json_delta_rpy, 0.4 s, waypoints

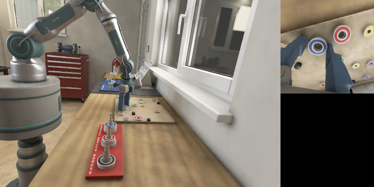R 526 -188 817, 8 6 -100, 80 59 10, 58. Base. Camera 116 -991 1156, 51 81 -27, 86 -51 9

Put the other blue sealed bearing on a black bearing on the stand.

{"arm": {"position": {"x": 0.6, "y": 0.2, "z": 0.4}, "rotation": {"roll": 0.0, "pitch": 0.2, "yaw": 0.0}, "grip": 0.46}, "base": {"forward": 0.0, "left": -0.2, "turn_left": 0.0}}
